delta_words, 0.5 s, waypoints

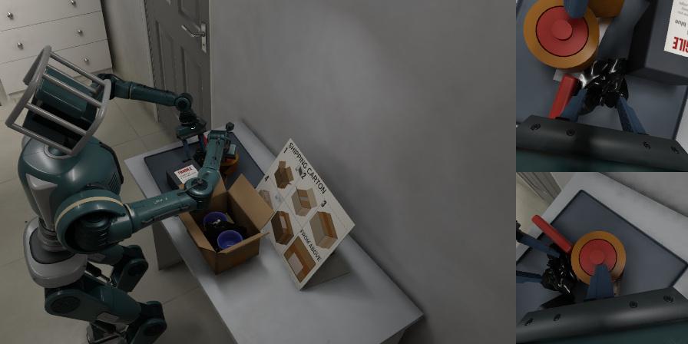R -65 1246 1357, 8 87 49, 99 0 -17, 0. L -182 1277 1419, 21 93 -31, -83 0 -56, 56. Base. Camera 1327, 4 70 72, 100 -5 0

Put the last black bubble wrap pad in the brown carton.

R down 16 tipaway 0 open 1 L right 7 down 31 near 9 tipaway 0 B500500500
